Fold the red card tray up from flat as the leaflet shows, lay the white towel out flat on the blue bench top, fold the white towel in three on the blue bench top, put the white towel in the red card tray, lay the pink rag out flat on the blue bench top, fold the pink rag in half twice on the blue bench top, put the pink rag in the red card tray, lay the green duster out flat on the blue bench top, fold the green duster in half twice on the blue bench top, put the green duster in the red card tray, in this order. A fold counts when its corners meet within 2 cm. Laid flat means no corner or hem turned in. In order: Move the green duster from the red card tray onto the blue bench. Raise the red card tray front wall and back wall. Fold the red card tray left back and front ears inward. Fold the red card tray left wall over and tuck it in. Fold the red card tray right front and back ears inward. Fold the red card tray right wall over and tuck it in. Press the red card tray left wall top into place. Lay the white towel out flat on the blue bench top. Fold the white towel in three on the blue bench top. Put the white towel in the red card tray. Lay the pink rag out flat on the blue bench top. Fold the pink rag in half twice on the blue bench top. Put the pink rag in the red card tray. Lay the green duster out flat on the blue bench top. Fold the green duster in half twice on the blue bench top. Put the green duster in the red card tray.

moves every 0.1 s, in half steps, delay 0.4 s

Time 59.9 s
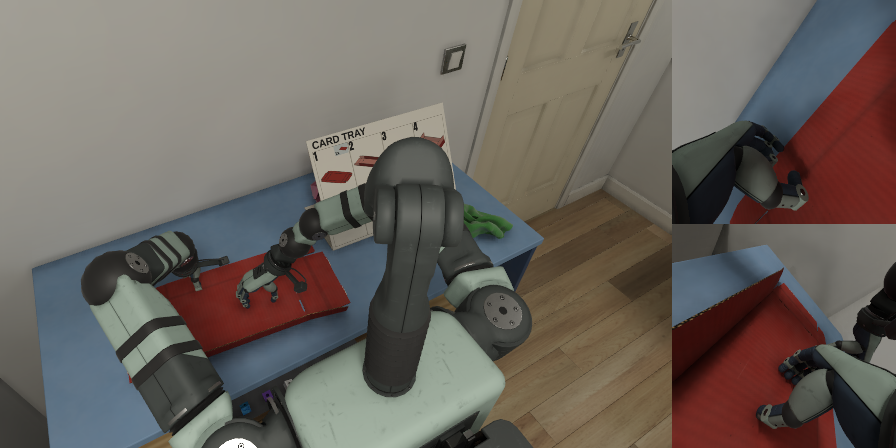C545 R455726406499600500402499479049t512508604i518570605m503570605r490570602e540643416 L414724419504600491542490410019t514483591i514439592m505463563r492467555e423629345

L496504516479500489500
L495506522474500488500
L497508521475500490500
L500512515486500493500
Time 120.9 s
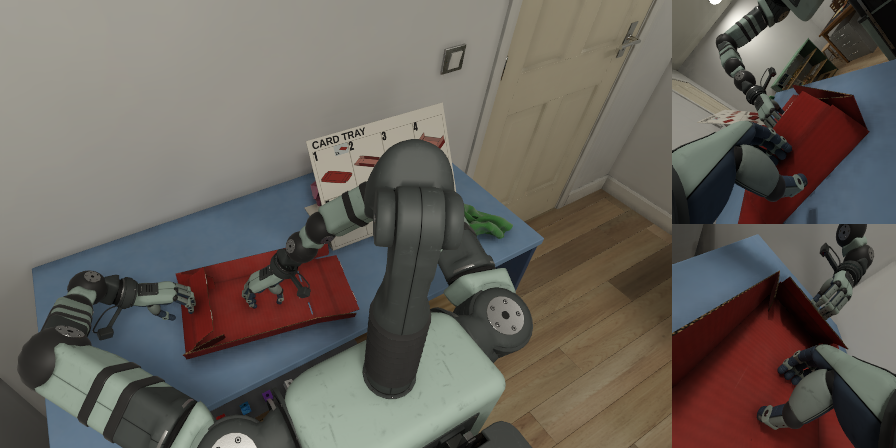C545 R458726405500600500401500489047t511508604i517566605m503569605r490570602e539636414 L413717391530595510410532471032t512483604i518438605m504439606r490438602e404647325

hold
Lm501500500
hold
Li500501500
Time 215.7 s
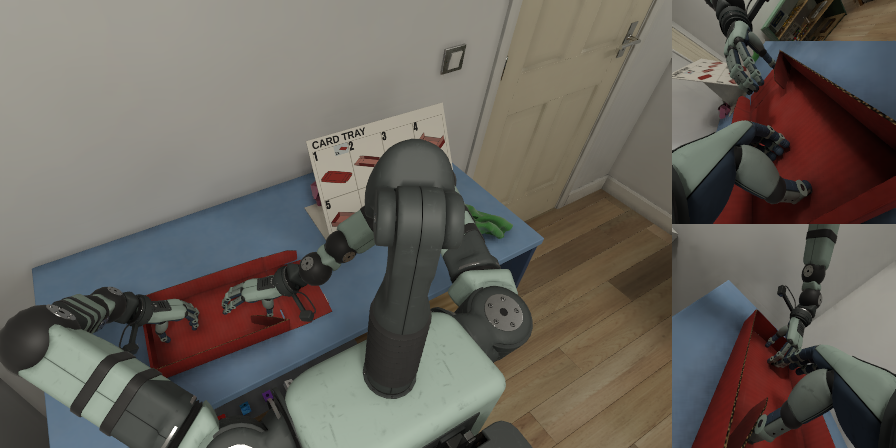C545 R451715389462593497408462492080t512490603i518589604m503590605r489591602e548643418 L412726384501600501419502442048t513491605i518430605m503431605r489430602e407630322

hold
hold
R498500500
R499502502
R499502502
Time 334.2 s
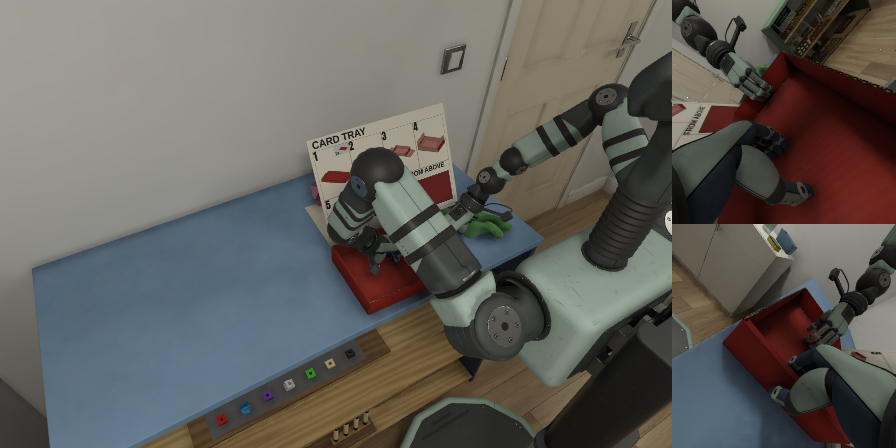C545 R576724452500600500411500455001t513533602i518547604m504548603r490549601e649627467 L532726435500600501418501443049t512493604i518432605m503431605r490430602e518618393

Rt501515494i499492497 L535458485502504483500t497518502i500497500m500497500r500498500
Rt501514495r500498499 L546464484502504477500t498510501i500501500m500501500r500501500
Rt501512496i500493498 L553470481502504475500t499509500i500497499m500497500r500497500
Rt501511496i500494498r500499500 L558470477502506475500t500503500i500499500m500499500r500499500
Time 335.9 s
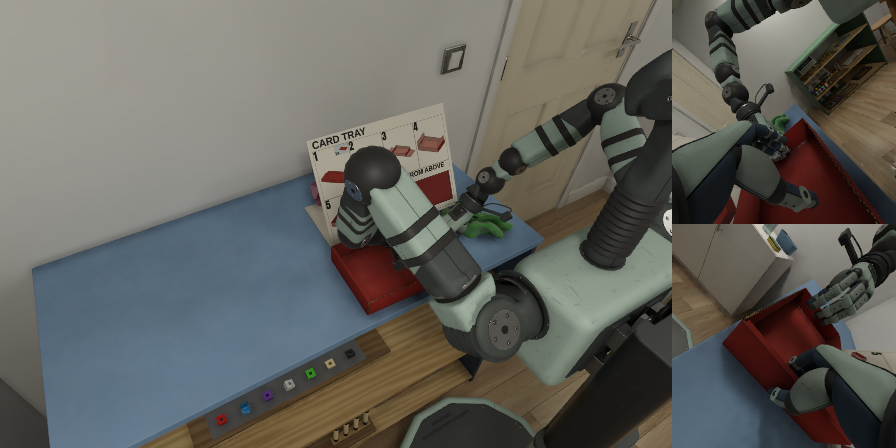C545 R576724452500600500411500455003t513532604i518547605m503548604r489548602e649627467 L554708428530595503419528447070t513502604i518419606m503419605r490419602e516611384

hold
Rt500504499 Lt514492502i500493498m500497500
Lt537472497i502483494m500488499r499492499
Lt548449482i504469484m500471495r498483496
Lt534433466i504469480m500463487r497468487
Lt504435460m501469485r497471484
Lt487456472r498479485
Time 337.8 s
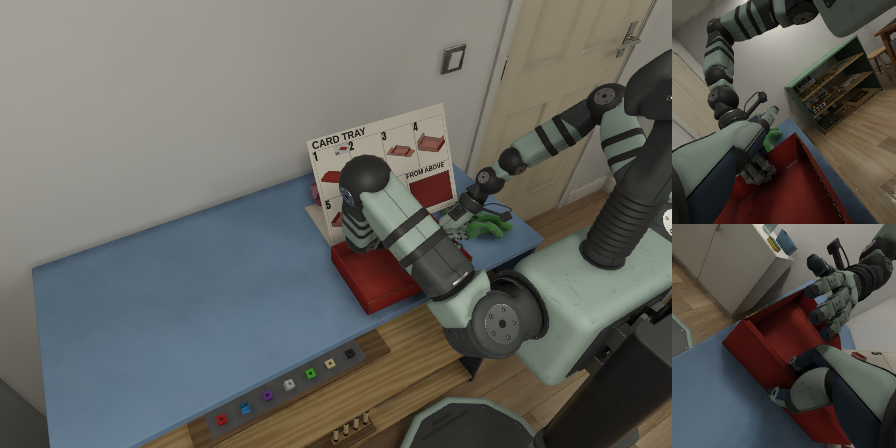C545 R576724452500600500411500455004t512531604i518548605m504548604r489549602e649627467 L569714429548588493421539453025t547413563i523380581m504371586r485378582e514626395

Rt499500500 L527526508499502496500
L518530506
L514528505
L507516502
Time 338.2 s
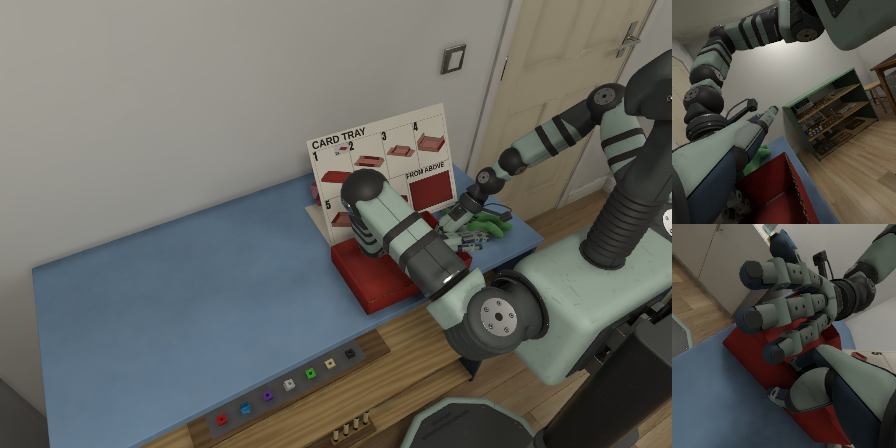C545 R576724452500600500411500455005t513531604i517548605m504548605r489549602e649627467 L583718430560578482424549458024t547413563i523380581m504371586r485378582e515639403

Rr500501500
L501500498
hold
hold
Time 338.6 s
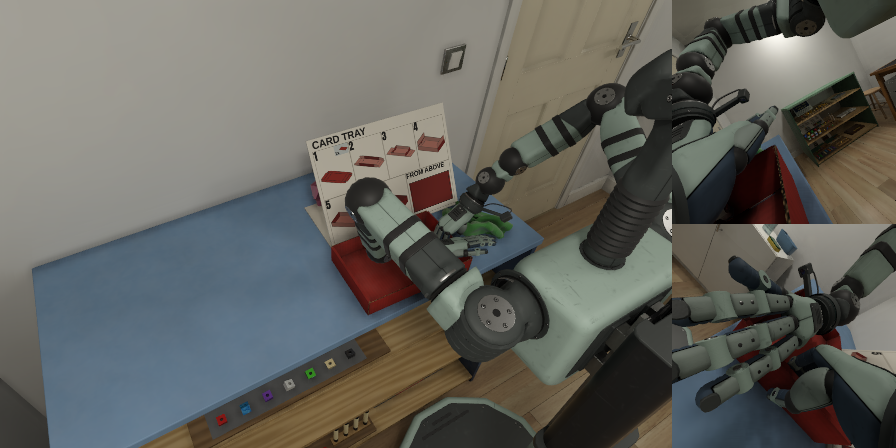C545 R576724452500600500411500455005t512530605i518548605m504548605r489550602e649627467 L587724432561577482424550458024t547413563i523380581m504371586r485378582e517645405

Rt501500500
Rr500501500
L500498498
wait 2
L501506496
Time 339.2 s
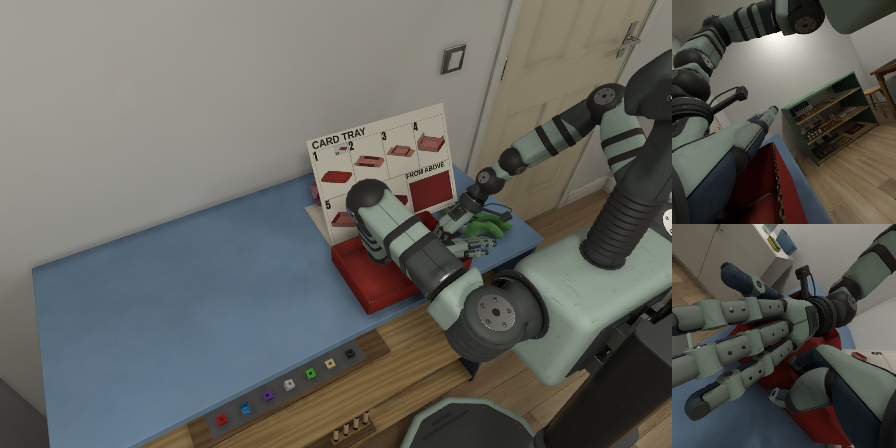C545 R576724452500600500411500455006t513530605i518548605m504548605r489551602e649627467 L587724432561577482424550458024t547413563i523380581m504371586r485378582e517645405

L501514496
L501516496
L500512498
L501510498
L501512496
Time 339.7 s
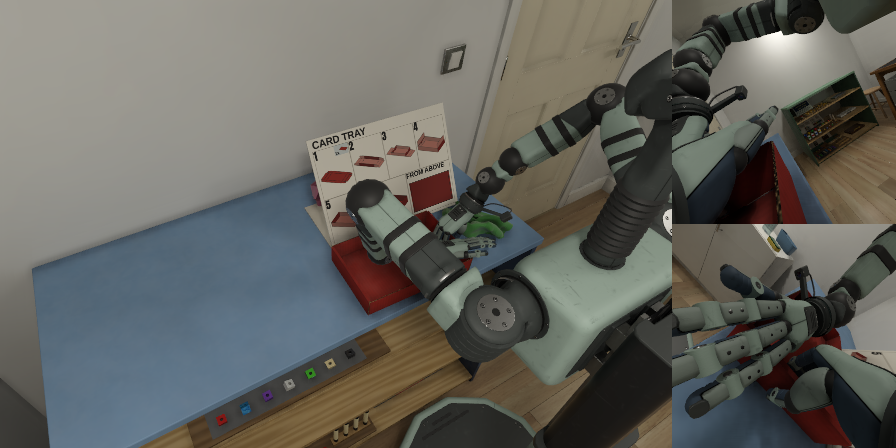C545 R576724452500600500411500455006t513530605i518548605m504548605r489552602e649627467 L587726432561577482424550458024t547413563i523380581m504371586r485378582e517646406

L499514496
L497518497
L499522496
L499524496
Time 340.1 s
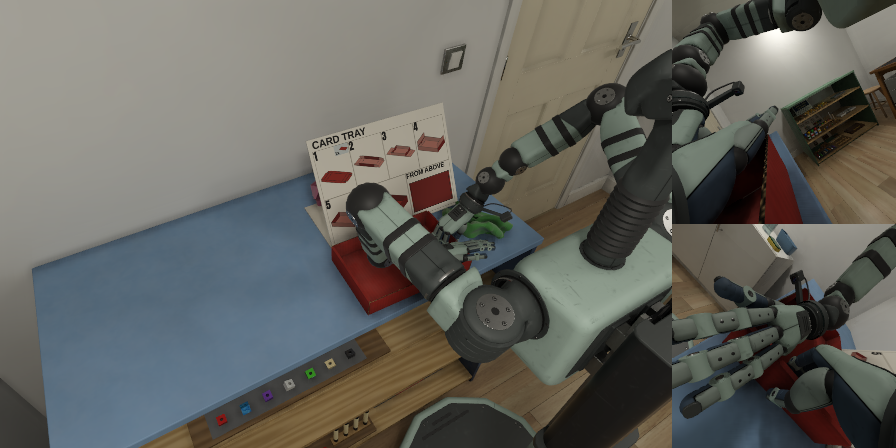C545 R576724452500600500411500455006t513530605i518548605m504548605r489552602e649627467 L587728432561577483424550459024t547413563i523380581m504371586r485378582e517648406

L499528496r499501501
Rt500501500 L499530494r499502502
hold
hold
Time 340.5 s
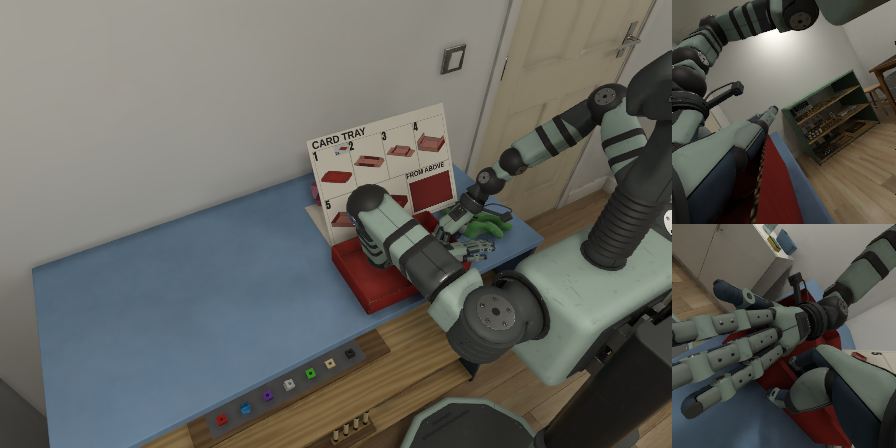C545 R576724452500600500411500455006t513529605i518548605m504548605r489552602e649627467 L587728432561578485424551460024t547413563i523380581m504371586r486377581e517648406

Rt500502499
Rt501508497i499496499m500498499 Lr498502502
Rt501515494i499492497m500496498r500499500 Lr498502503
Rt502519492i499490496m500495497r500498500
hold
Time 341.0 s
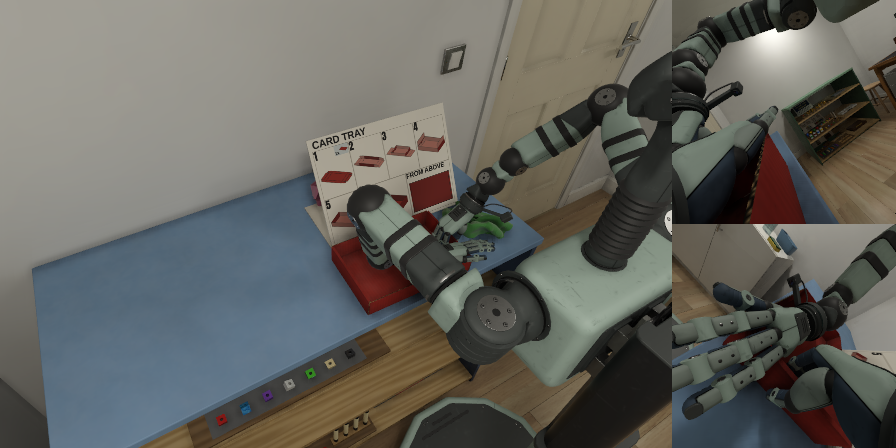C545 R576724452500600500411500455005t513530604i518548605m504548605r489552602e649628467 L587729432560579487424552461024t546413563i523380581m504371586r486378581e518649406

Ri500490496m500495498 Lr499502502
Rr500498499 Lr499503502
Lt501500500r499502502
hold
Lr499502502
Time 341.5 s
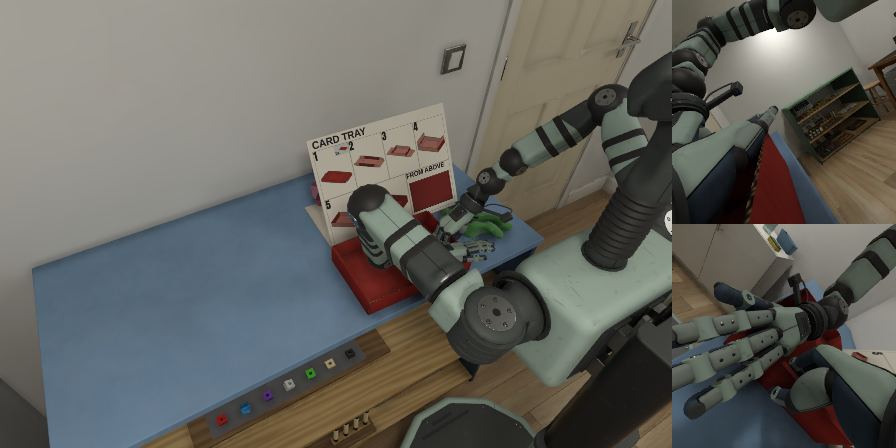C545 R577724452500600500411500455001t513533603i518546605m503547604r489550602e649628467 L587729433560579487424552461024t546413562i523380581m504371586r485378582e518649406

Lt501500500r499502502
hold
Lr500502502
Rt501512495i499493497m500496498
Rt500504498i499498499m500499499
Rt500499500i500501500m500501500 Lt499500500
Rr500501500 Lt498500500
Ri501501500m500501500r500502500 Lr499501502
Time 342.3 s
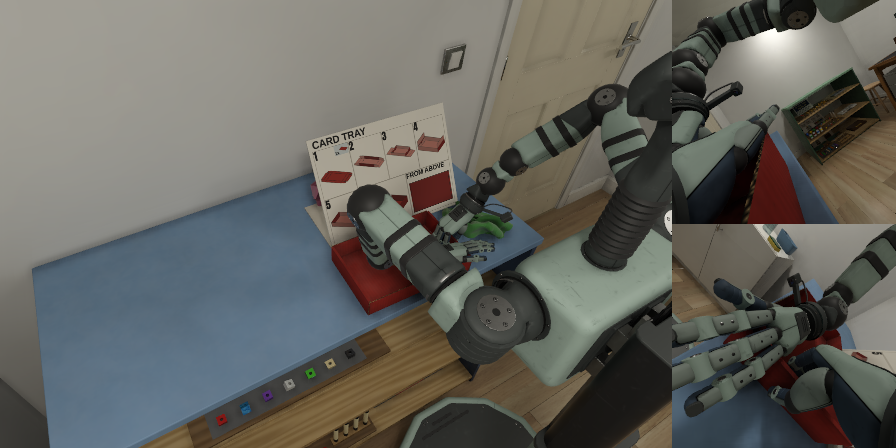C545 R576724452500600500411500455002t513532604i518547605m503547605r489549601e649628467 L587729432560579486424552461025t548413562i523380581m504371586r486380583e518649406

Rt500500499i500501500m500502500 Lt499500500
Rt500498500i500503500m500503500r500504500 Lt502501500
Rm500503500r500502500 Lr498500501
Rr500501500
Ri500502500r500499500 Lt503501500r498500500
Rt500499500m500501500r500500501 Lr498500500
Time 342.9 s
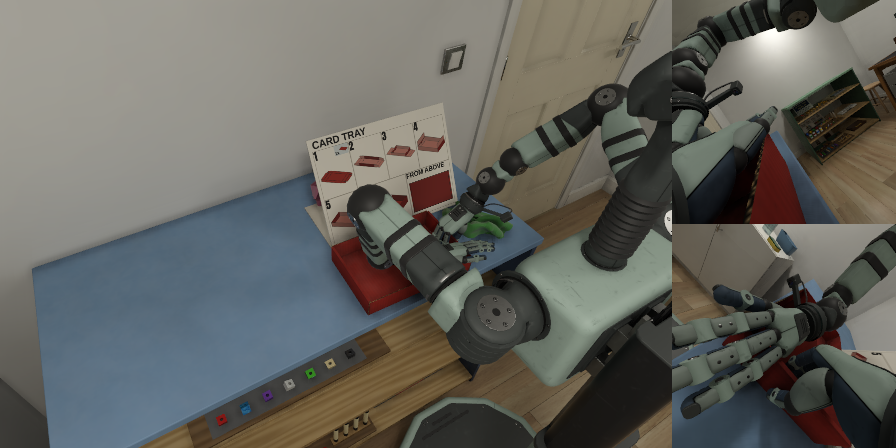C545 R576724452500600500411500455006t513529604i519548605m503549605r489550601e649627467 L587729433560579486424552461024t546413562i523380581m504371586r486379583e518649406

Ri499502500r500501501
Rt500498500
Lt501500501
Lt500500501
Lt497499501r499503503
Lt495498500
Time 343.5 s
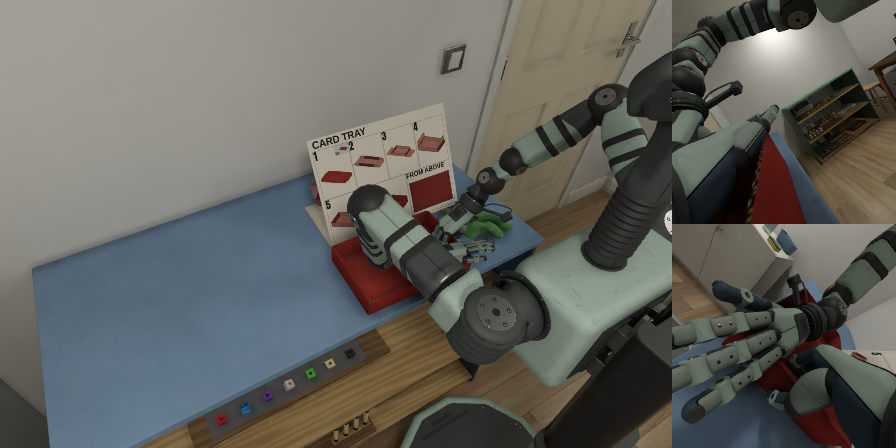C545 R576724452500600500411500455013t513527604i518552605m503552605r489553602e649627467 L587729432560579486424552461026t549414562i523380581m504371586r485376579e518649406

R500500502 Lt495498500
R502500501 Lt496498500r499504504
R502500501
Rm500501501
Lt498499500
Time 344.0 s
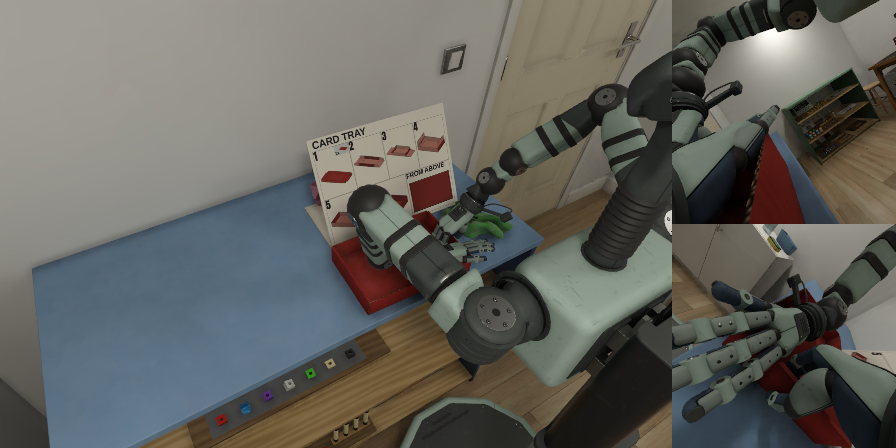C545 R576724452500600500411500455013t513526604i518552605m503552605r489553602e649627467 L587729432560579486424552461025t547413563i523380581m504371586r485377580e518649406

hold
L500520494r500502503
Rt500500501 L500508492t501500500
L498496492t502501500
L497484495t503501500
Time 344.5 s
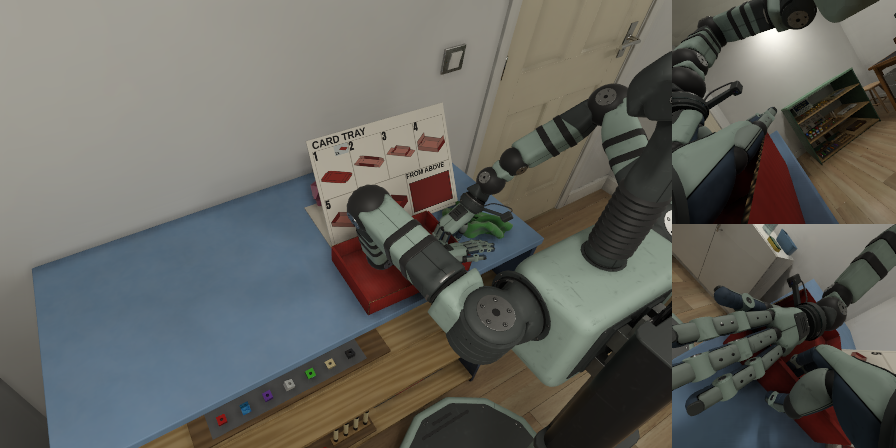C545 R577724452500600500411500455014t513526604i518552605m503553606r489553602e649627467 L587729432560579486424552461023t544412563i523380581m504371586r485379582e518649406

L497474495494494500500t503501500
L496468493499486504500r500499499
L494468491502480510500t501500500r500498497
L493470489501478514500t501500500
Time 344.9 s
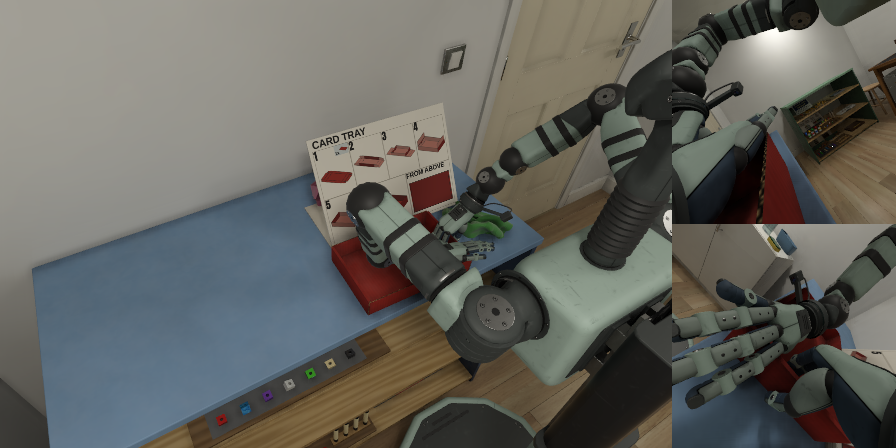C545 R576724453500600500411500455014t512526605i518553605m503553606r489553602e649627467 L586727432560578483424550459024t546413563i523380581m504371586r485381585e517646406

L489470490501478514500r500498498
L482470492503480512500
L469468491503478514500t499499500
L454466491503476514500
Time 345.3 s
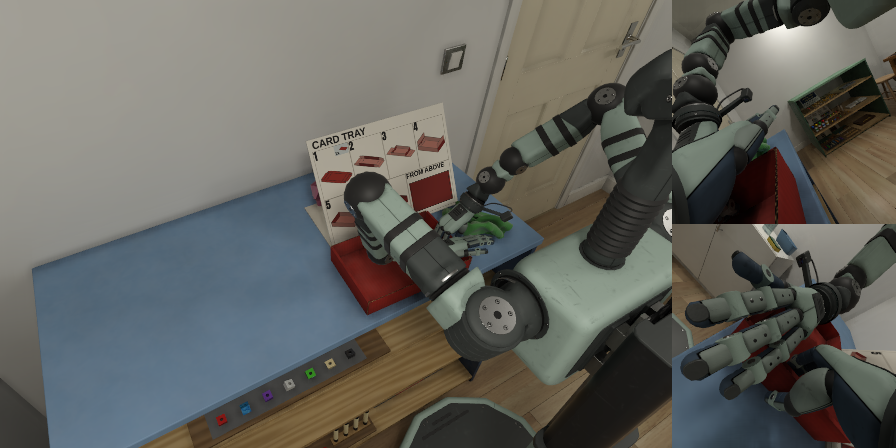C545 R577724453500600500411500455014t513526605i518553605m503553606r489553602e649627467 L585720431556582491427545449025t548413563i523380581m504371586r485380583e516635402

L442464490504476516500
L433462486504476516500t501500500
L426462486504474516500t499500500e495442439
L423462490504474516500t499500500
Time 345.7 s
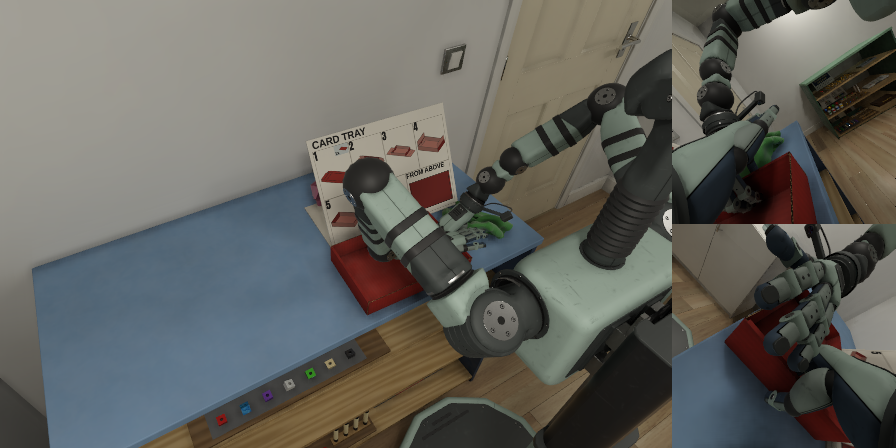C545 R577724453500600500411500455014t513526605i518553605m503553606r489553602e649627467 L578714430548588502432539437025t548413562i523380581m504371586r485378582e515623394

L426462492504476516500t501500500
L426462492504476516500t501500500
L427460489502474516500t499500500
L428458491502474516500t500500501
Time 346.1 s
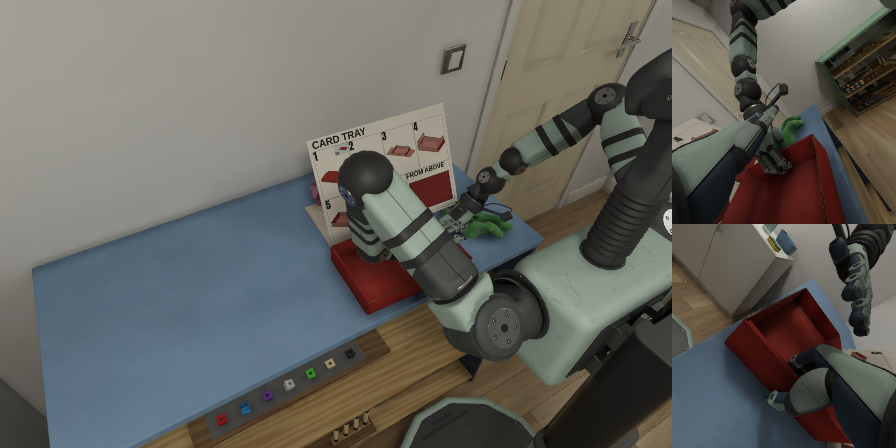C545 R576724453500600500411500455014t513526605i518553605m503553606r489553602e649627467 L561705428536592513442534426025t548413562i523380581m504371586r485378582e514610380

L430462493504476516500t499500500
L432464492504476516500
L447474495501480512500
L477488498
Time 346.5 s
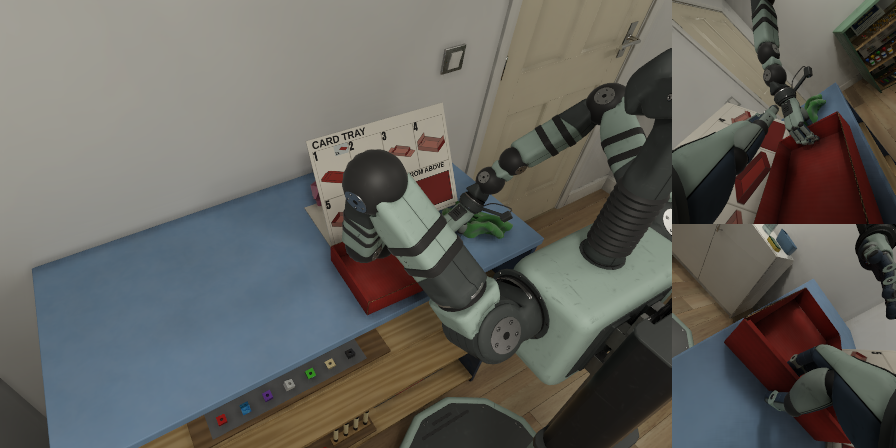C545 R576724453500600500411500455014t513526605i518553605m503553606r489553602e649627467 L544697427522595521453529417025t547413562i523380581m504371586r485378582e517599365

L496498499500498502500
hold
hold
hold
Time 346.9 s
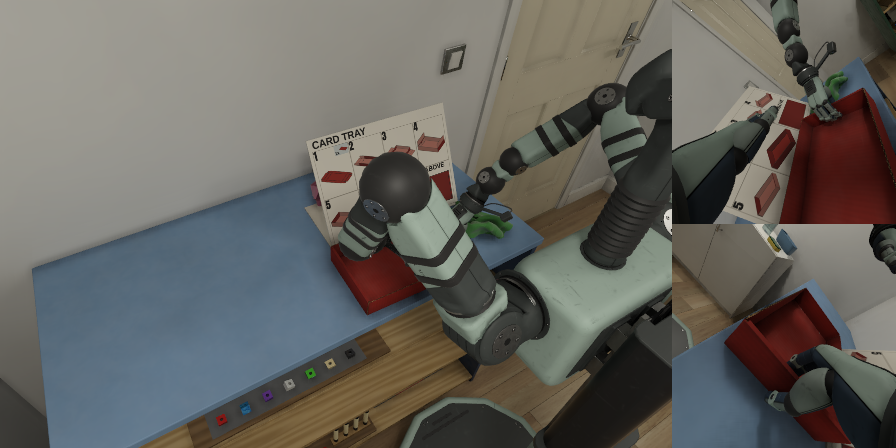C545 R576724452500600500411500455014t513526605i518553605m503553606r489553602e649627467 L533691426511596525463527411025t547413562i523380581m504371586r485378582e521594358

hold
L503500497
hold
L504500499
hold
L501498498
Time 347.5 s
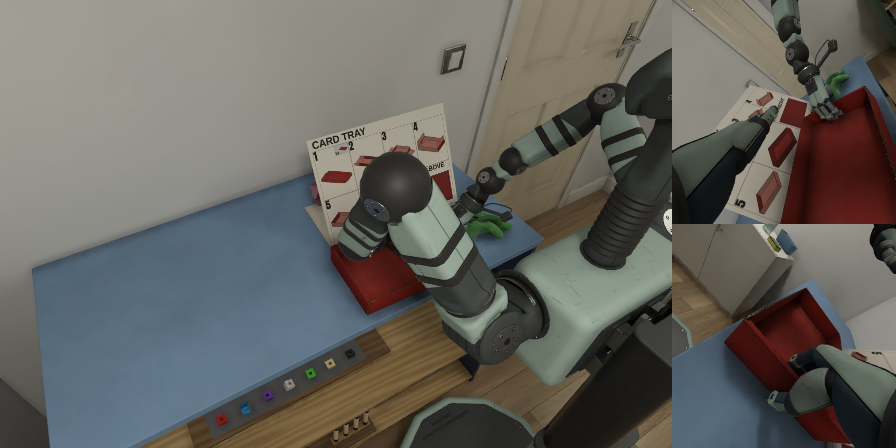C545 R576724453500600500411500455014t513526605i518553605m503553606r489553602e649627467 L533691426511596525463528411025t547413562i523380581m504371586r485378582e521595358

Li500500501
Lt509506504i499504505m500502502
Lt519527518i498510511m500511510r501505505
Lt512553533i496523519m500522516r503515513
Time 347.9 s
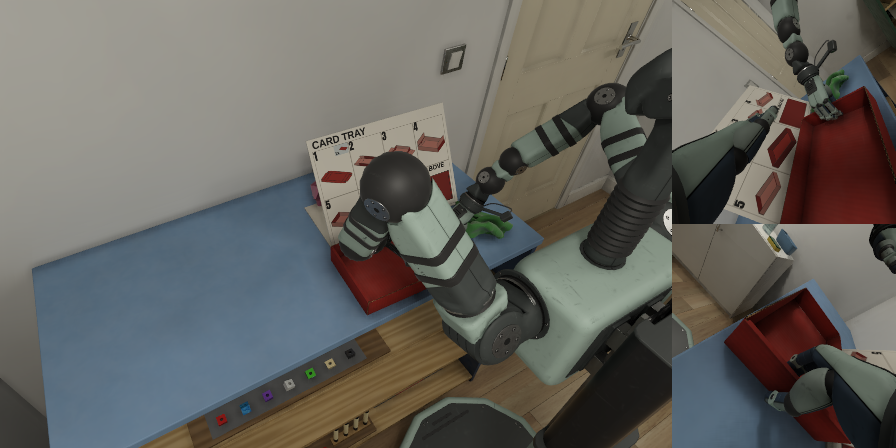C545 R576724453500600500411500455014t513526605i518553605m503553606r489553602e649627467 L533692426511596525463527411025t547413562i523380581m504371586r485378582e521595358

Lt484573539i496523517m500531516r503519515
Lt451575527m500526511r503521514
Lt453551512i499513506r502515508
Lt469528500m500509501r502513505
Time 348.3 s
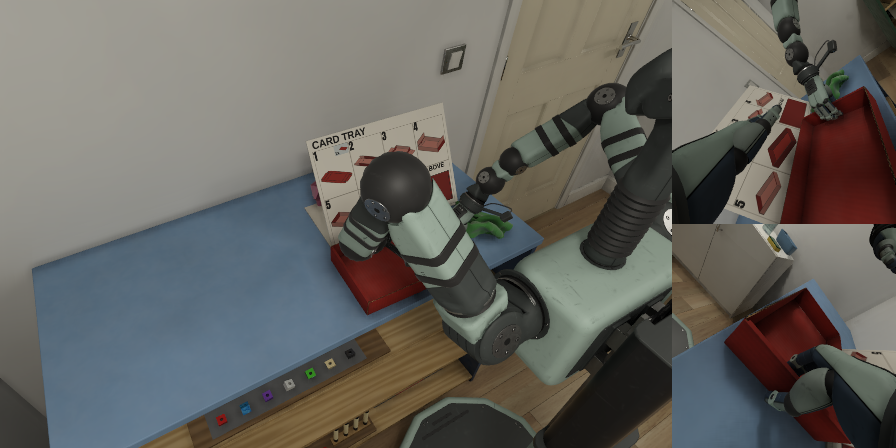C545 R576724453500600500411500455014t513526605i518553605m503553606r489553602e649627467 L533691426511596525463527411032t560426571i521385588m504377592r485381585e521594358

Lt487511497
hold
hold
hold
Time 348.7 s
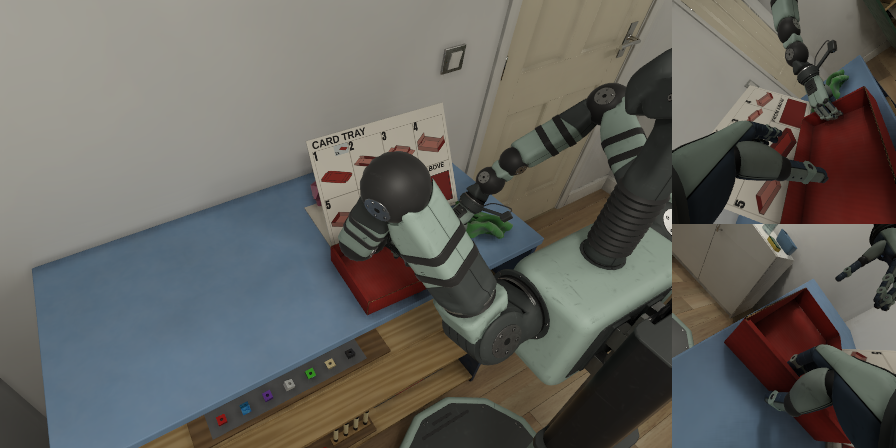C545 R576724453500600500411500455014t513526605i518553605m503553606r489553602e649627467 L533691426511596525463528411080t520503605i518408603m504406606r489404600e521594358

hold
hold
hold
hold
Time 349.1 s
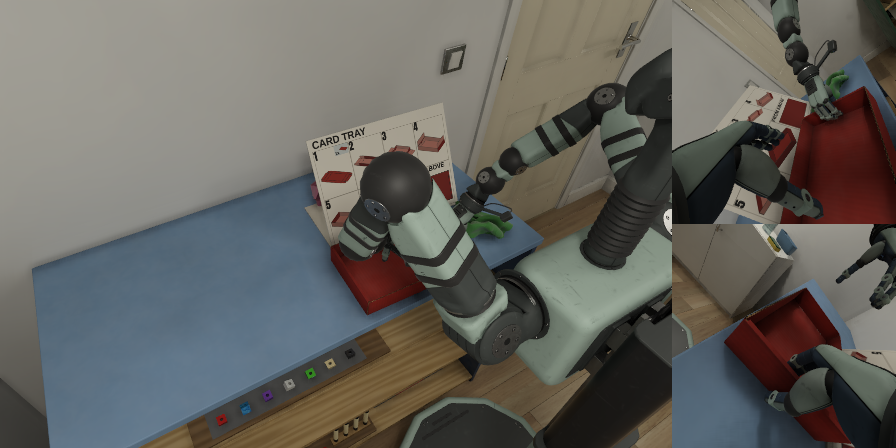C545 R576724453500600500411500455014t513526605i518553605m503553606r489553602e649627467 L533691426511596525463527411080t513510603i518411604m504411605r490409602e521594358

R502488500t500497500i500503501m500502500r500503500
R502474500t500499500i500501501m500501500r500502500
R500456498t500495500i500504501m500504500r500505500
R499442496t500499500i500500499m500500499r500501500
R503436495t500496500i500503500m500503500r500503500
R503436495t500501500i500500499m501500500r500499500
R488446495t500497500i500504500m500504500r500503500
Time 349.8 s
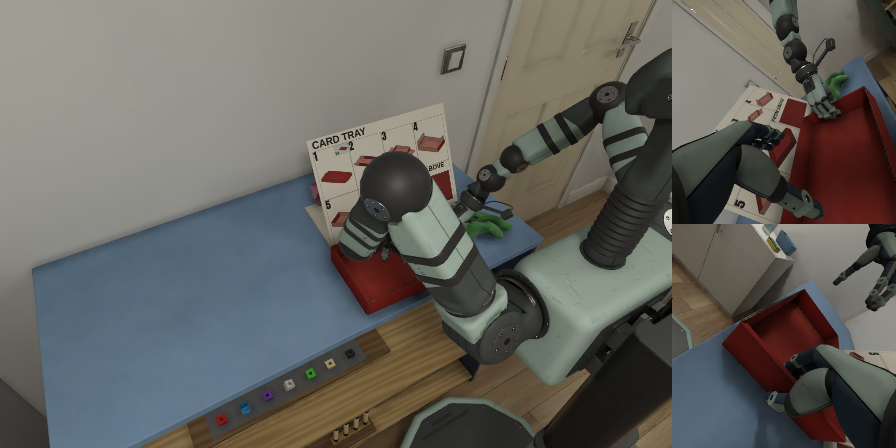C545 R576721453500600500411500455017t512525605i518554606m503554606r489555602e650624466 L533691426511596525463527411080t513510603i518411604m504411605r490409602e521594358

R476460494t500494500i500506500m500506500r500506500
R480478495t500490500i500510501m500509500r500510500
Rt500491500i500509500m500509500r500509500
hold
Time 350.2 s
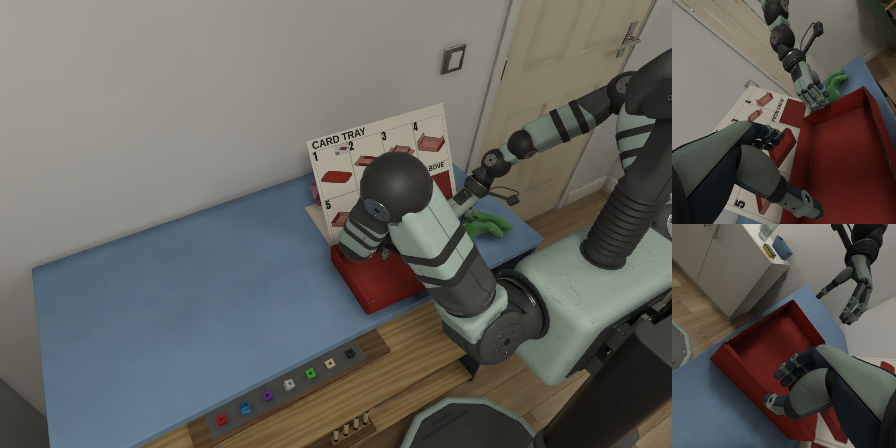C545 R576707452500600500411499455021t512522605i518556605m504556605r489557602e654616461 L533691426511596525463528411080t513510603i518411604m504411605r490409602e521594358

R502500500
hold
hold
hold
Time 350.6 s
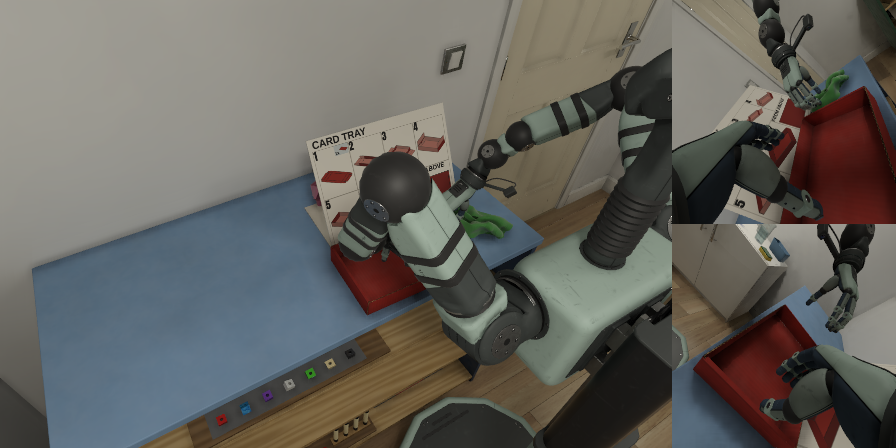C545 R572703451500600500411500455040t512513605i518566606m503566605r489566602e652615460 L533692426511596525463528411080t513510603i518411604m504411605r490409602e521595358

hold
hold
hold
hold
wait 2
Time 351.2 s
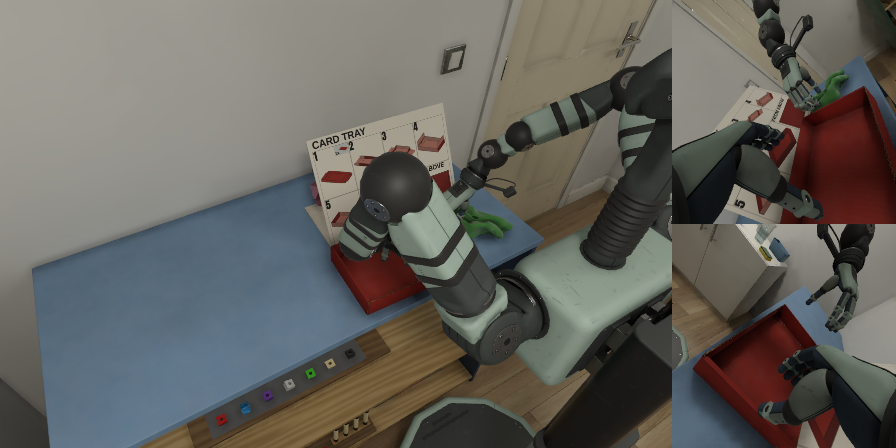C545 R572703451500600500411500455043t512512605i518567605m503568605r489568602e652615461 L533691426511596525463527411080t513510603i518411604m504411605r490409602e521594358

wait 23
R490500484497502503500 L486510495497514503500t500497501i500503501m500504500r500505500
R478504468492502508500 L471520491492526508500t500493501i500506501m500502500r500502500
R470508462490502509500t500496500i500504500m500504500r500504500 L464524488492532508500t500493501i500507501m500505500r500505500
R468506465490504509500t500499500i500501500m500501500r500501500e483526515 L464524488492532508500t500493500i500506500m500505500r500505500
R470506462490504509500t500496500i500503500m500503500r500503500 L466524488490532509500t500494500i500506500m500505500
R469504460490504509500t501499500i500501500m500501500r500501500 L470522487490532509500t500494500i500506500m500506500r500506500
R472502462490504509500t501495500i500504500m500504500r500505500 L470520487492530508500t500494500i500506500m499505500r500505500
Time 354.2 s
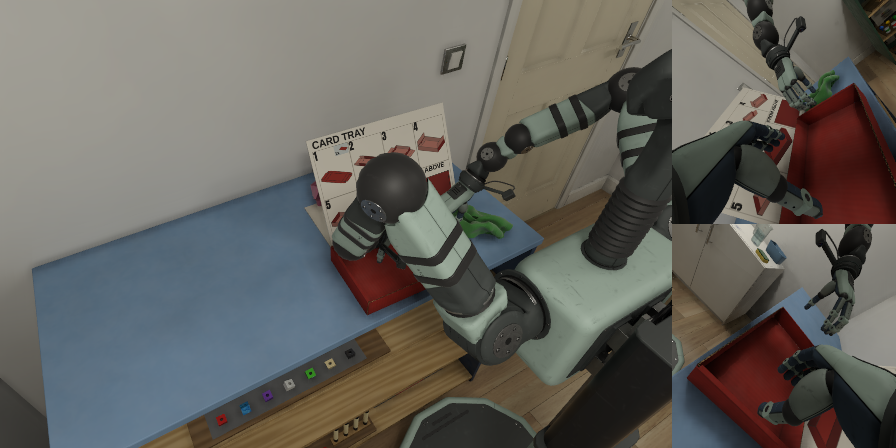C545 R569704447496600496411495456043t512511605i518568605m503568605r489568602e650617462 L529694424510597520451523416079t513506604i518415605m504413605r490413602e518597360

R472502462490504509500t500498499i500502500m500502500r500502500 L466520488492530510500t500494500i500506500m499506500r500506500
R472502462488504511500t500495499i500505500m500505500r500505500 L467520490492532510500t500494500i500506500m500505500r500505500
R472504464488504509500t500498500i500502500m500502500r500502500 L467522492490532509500t500494500i500506500m500506500r500506500
R473504466490504509500t500495500i500505500m500505500r500505500 L471524493490532509500t500495500i500506500m500508500r500508500
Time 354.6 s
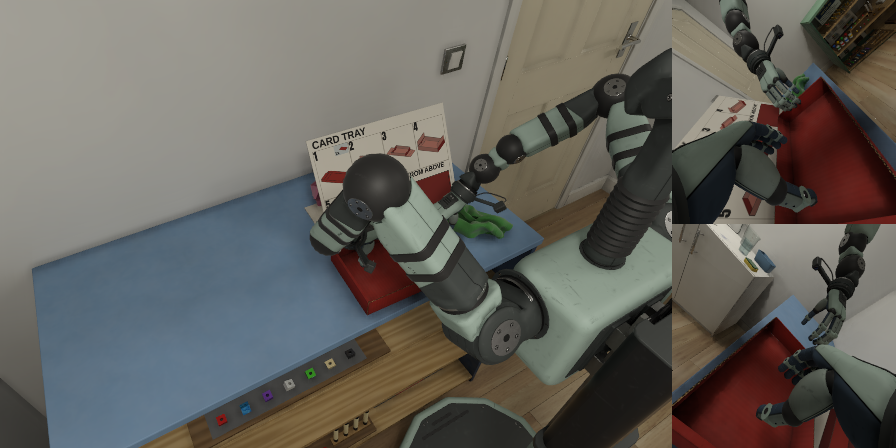C545 R561705439490599488410486459049t512508605i518570605m503571605r489571602e645622464 L521700422508599511430514430065t513499604i518423605m504420605r490419602e515601366

R475504467492504508500t500493500i500506500m500506500r500506500 L476528494492530508500t500495500i500505500m500510500
R486500479493502506500 L484534494495518505500t500495500i500505500m500505500r500505500
R498498492 L492540492i500505500m500505500r500505500
L499542494t500496500i500504500m500505500r500505500
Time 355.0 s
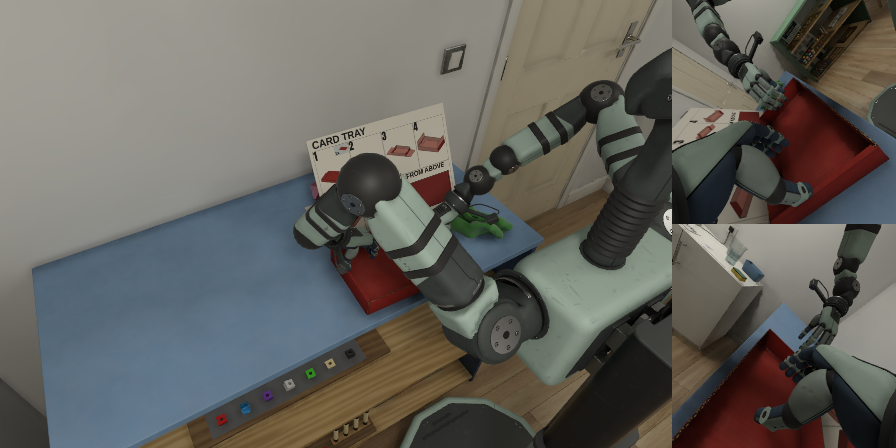C545 R555706431483597480410477463058t513504604i518575605m503575605r489575602e641626466 L513705420503600503415504448051t513492604i518430605m503426605r490426602e513606373

L501540498t500497500i500504500r499505500
L502536500t500496500m500505500r499505500
L502534500i500503500m500504500r500505500
L504530499t500496500
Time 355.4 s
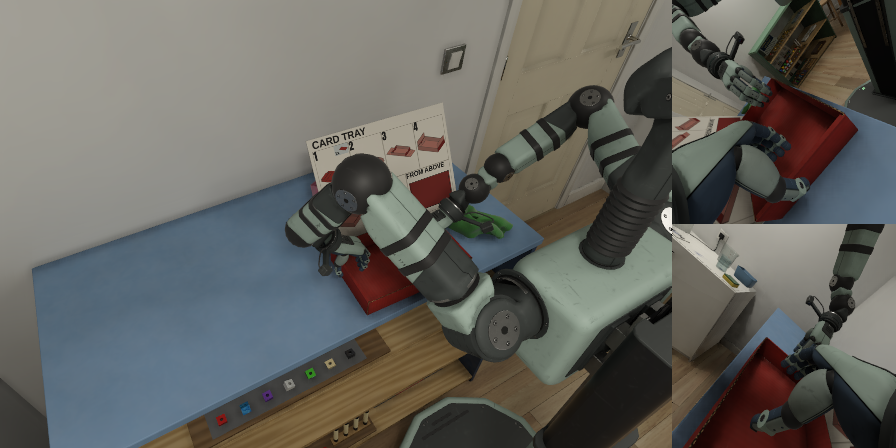C545 R552706427480595477410472466069t512498604i518580605m503580605r489581602e639628466 L509713418500600500409500458039t513487604i518436605m503434605r490433602e510612378

L504524499t500499500i500501500m500501500
L502512500t500493499i500504499m500502499r500501500
L502504500t500499500i500501500m500501500
Lt500497500i500502500m500501500
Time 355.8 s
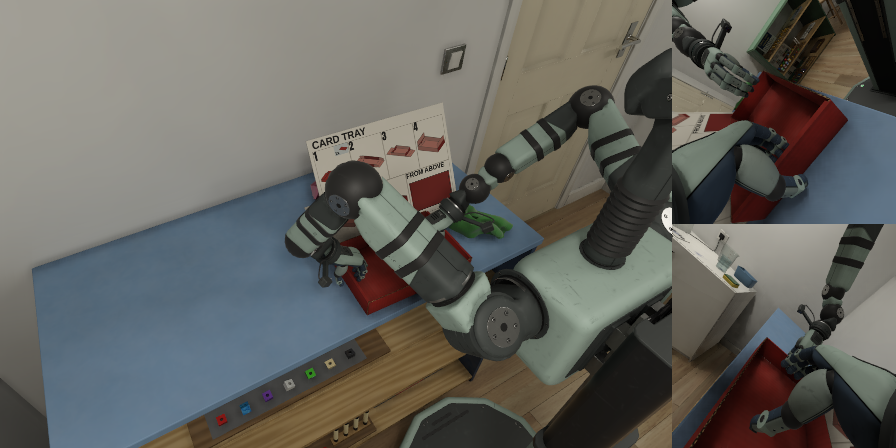C545 R552706427480595477410472466070t512498604i518580605m503580605r489581602e639628466 L509722418500600500409500458030t513483604i518440605m503440605r489439602e508617381

Lt501492499i500504500m500503500
Lt500501500i500499500m500499500
hold
L502496500t499505501
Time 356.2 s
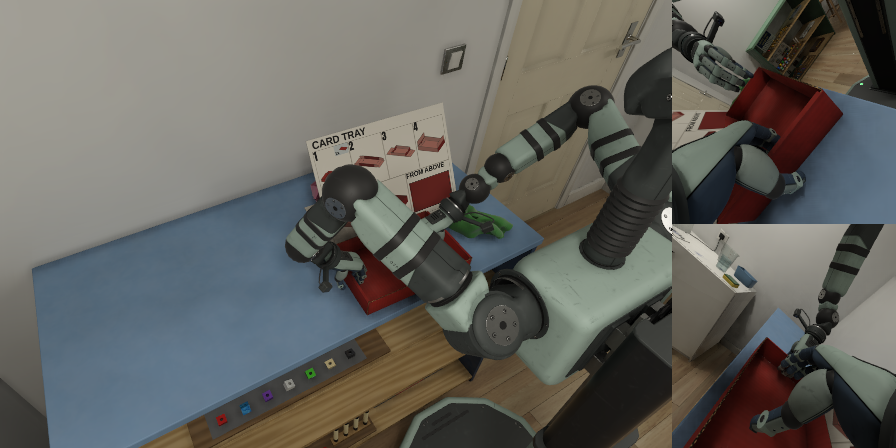C545 R552706427480595477410472466070t512498604i518580605m503580605r489581602e639628466 L510724418500600500409500458024t513479604i518442605m503442605r490441602e508619382

R503498497
hold
L502498500
hold
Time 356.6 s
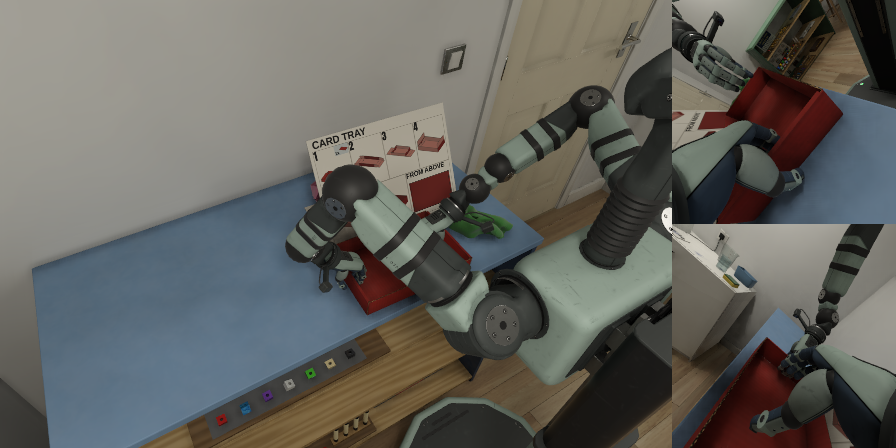C545 R552706427480595477410472466070t512498604i518580605m503580605r489581602e639628466 L510724418500600500409500458024t513479604i518442605m503441605r490441602e508618382

hold
Rt504502501i500503499m500501500
Rt528518500i501512497m500508500r500503500
Rt546542489i502523491m500522497r499512498
Rt544562473i504531483m500534491r498529490
Rt516570461i504527481m500538482r497534483
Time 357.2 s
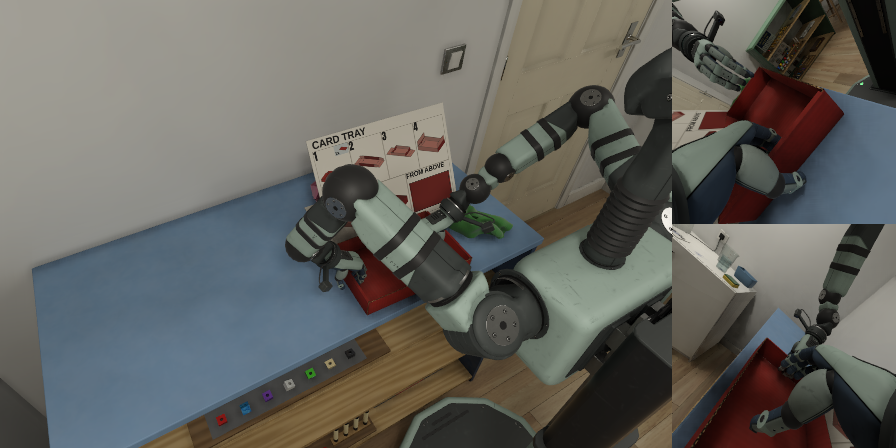C545 R552706427480595477410472466070t513498604i518580605m503580605r489581602e639628466 L509724419500600500409500458026t513480605i518441605m503441605r490441602e508618382

Rt490556465i502517485m501524486r497523486
Rt486530480i501508492r498510492
Rt487511494i500504496m500506495r499506494
Rt493504499m500504496r500504496
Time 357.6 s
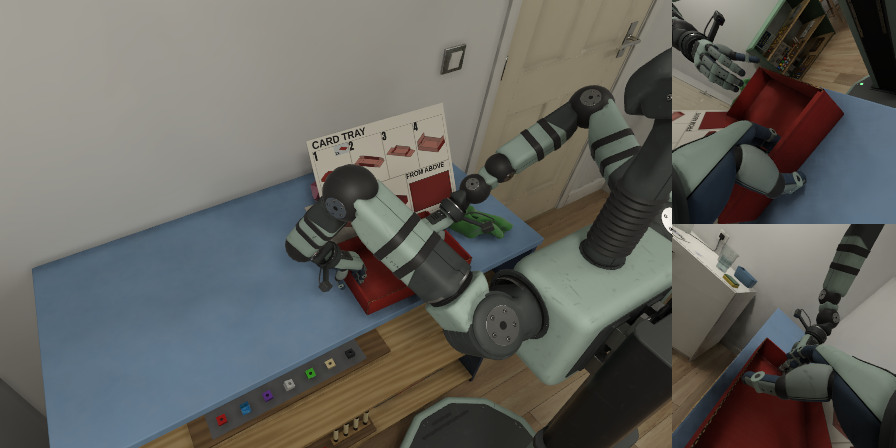C545 R552706427480595477410472466051t563543590i521607594m503608601r488601598e639628466 L509724419500600500409500458026t513480605i518441605m503441605r490441602e508618382

R491504490496498501500t495502500i500501499r500504497
R472512470488494503500r500502498
R456520457483490506500m500499500
R451524453481490507500m500499500
